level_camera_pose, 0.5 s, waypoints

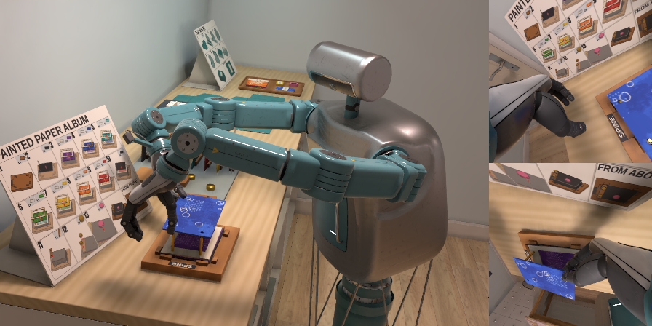R -99 611 1350, 61 12 -78, -3 99 13, 0, tips 14 41 124, 21 53 126, 2 53 125. L -135 596 1138, 20 98 0, 98 -20 1, 50, tips 15 -14 124, 21 -79 125, 4 -79 125. Base. Camera 717, 3 35 93, 100 -9 0
R475653588561512422497599513000t500500500i500500500m500500500 L466649535520598500598480501050t500500500i500500500m500500500 B500500500

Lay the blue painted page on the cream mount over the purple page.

R475654588t504538478i498472484m503487493
